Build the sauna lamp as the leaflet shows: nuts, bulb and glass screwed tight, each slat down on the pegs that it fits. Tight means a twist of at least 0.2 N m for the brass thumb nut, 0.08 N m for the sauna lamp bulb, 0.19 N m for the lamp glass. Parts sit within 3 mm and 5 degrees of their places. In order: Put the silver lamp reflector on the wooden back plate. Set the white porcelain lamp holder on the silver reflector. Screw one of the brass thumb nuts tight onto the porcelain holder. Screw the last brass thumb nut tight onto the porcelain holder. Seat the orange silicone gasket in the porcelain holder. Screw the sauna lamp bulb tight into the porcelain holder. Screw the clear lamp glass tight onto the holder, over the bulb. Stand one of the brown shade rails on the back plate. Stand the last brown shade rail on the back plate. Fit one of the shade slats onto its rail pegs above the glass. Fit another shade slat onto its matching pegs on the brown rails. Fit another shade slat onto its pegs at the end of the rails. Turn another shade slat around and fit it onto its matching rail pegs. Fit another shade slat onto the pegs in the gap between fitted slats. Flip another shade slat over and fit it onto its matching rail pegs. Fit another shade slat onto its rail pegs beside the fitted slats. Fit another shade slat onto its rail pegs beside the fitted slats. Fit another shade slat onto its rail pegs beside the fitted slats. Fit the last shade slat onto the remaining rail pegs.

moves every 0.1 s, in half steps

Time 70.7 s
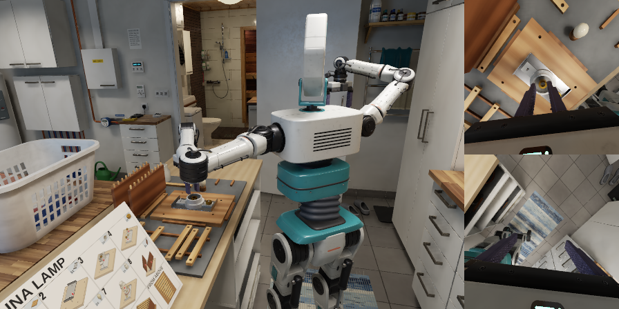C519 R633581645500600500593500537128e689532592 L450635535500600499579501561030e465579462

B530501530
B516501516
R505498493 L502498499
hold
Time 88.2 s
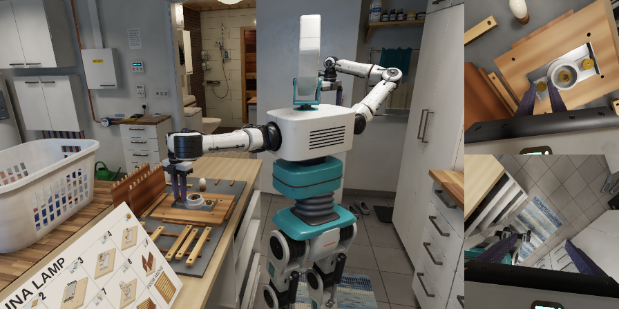C519 R625581652500600500591500541128e682533606 L437645538500600500584500446031e461564468

hold
hold
hold
hold
hold
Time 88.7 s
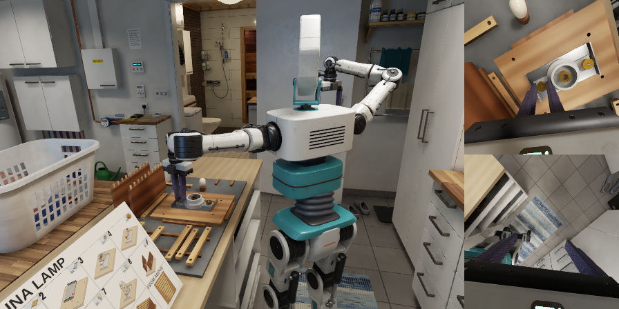C519 R625581652500600500591500541128e682533606 L437645538500600500584500446024e461564468

L500500500500506500500
L500500500500544500500
L500500500500588500500
L500500500500608500500e500506497
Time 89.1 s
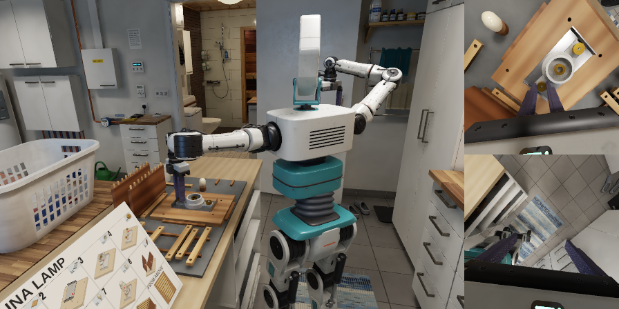C519 R625581652500600500591500541128e682533606 L437645538500600500551500414024e461563469

L500500500500612500500
L500500500500612500500
L500500500500612500500
L500500500500612500500e500504500
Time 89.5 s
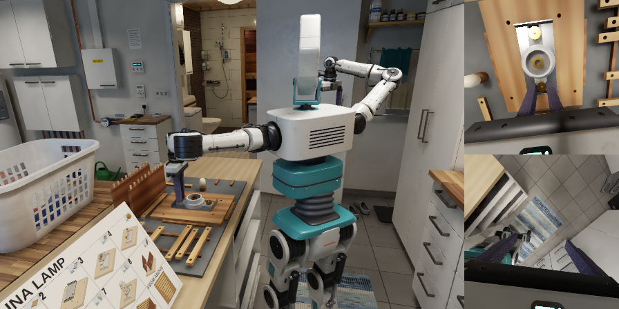C519 R625581652500600500591500541128e682532606 L437645538500600500468500405024e461563468

L500500500500612500500
L500500500500612500500
L500500500500612500500e498506501
L500500500500612500500
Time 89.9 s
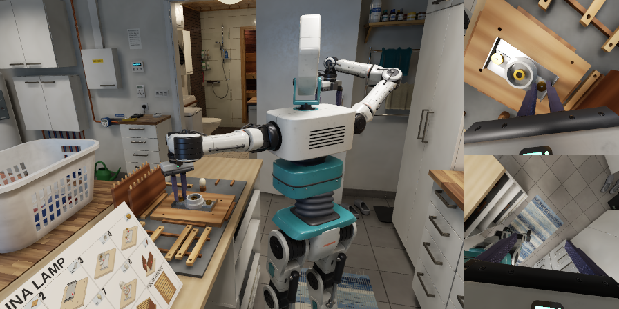C519 R625581652500600500591500541128e682532606 L437645538500600500407500463024e461564468

L500500500500614500500
L500500500500614500500
L500500500500612500500e500504500
L500500500500612500500
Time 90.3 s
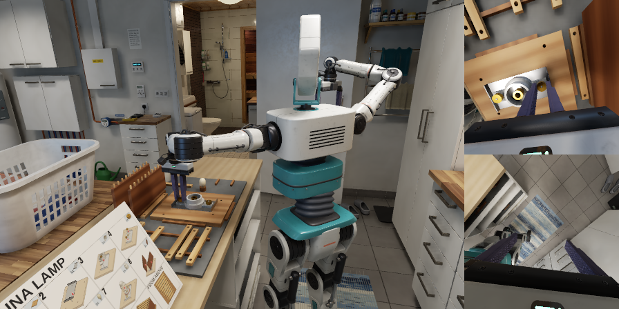C519 R625581652500600500591500541128e682533606 L437645538500600500412500547024e461564468

L500500500500612500500
L500500500498612501500e499504498
L500500500498612501500
L500500500500612500500
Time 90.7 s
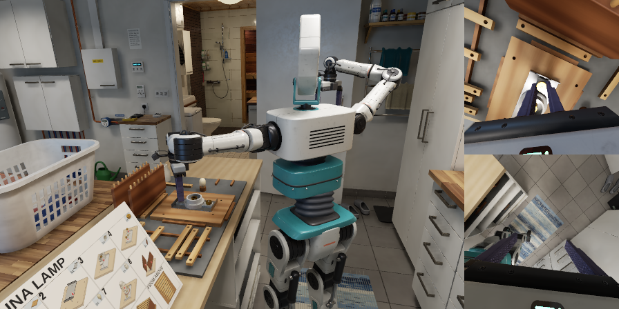C519 R625581652500600500591500541128e682532606 L437645538500600500479500598024e461565468

L500500500500612500500e500504500
L500500500500612500500
L500500500500614500500
L500500500500614500500e500502500
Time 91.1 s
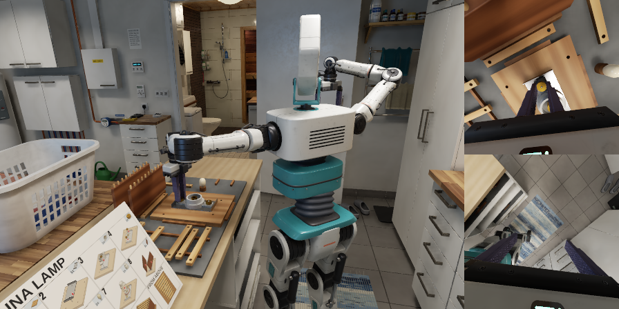C519 R625581652500600500591500541128e682533606 L437645538500600500562500579024e461565468

L500500500500606500500
L500500500500568500500
L500500500500526500500
hold
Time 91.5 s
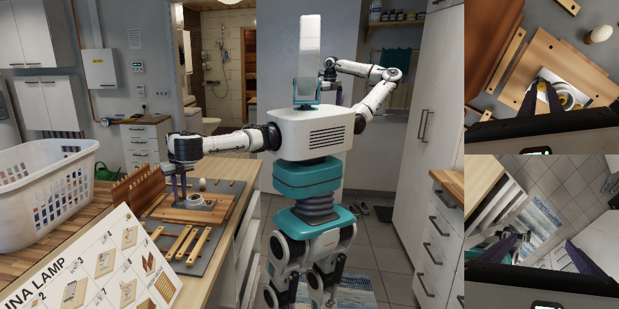C519 R625581652500600500591500541128e682533606 L437645538500600500588500547024e461565468

hold
hold
L500500500500498500515
L500500500500500500506
L500500500500500500500
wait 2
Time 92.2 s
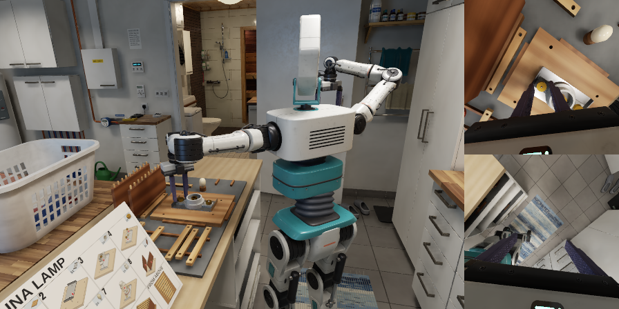C519 R625581652500600500591500541128e682533606 L437645538500600500588500547031e461565468

hold
L500500500500478500500
L500500500500434500500e498504501
L500500500500400500500
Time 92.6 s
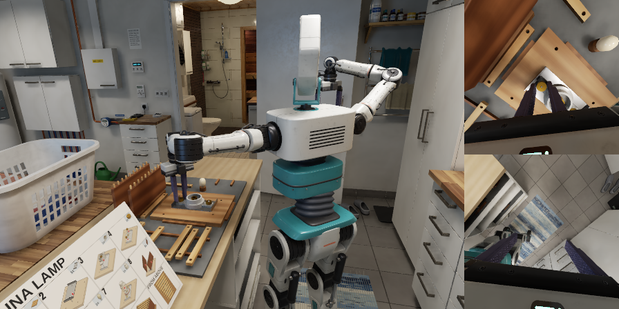C519 R625581652500600500591500541128e682532606 L437645538500600500574500567030e461566468

L500502500500388500500
L500500500500388500500e500500500
L500500500500388500500
L500500500500388500500
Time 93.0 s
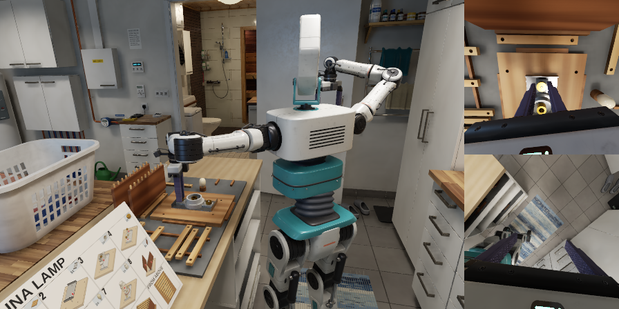C519 R625581652500600500591500541128e682533606 L437645538500600500498500600030e461565468

L500500500500388500500e500500500
L500500500500388500500
L501500502502388499500
L500500503501388502500e500500500
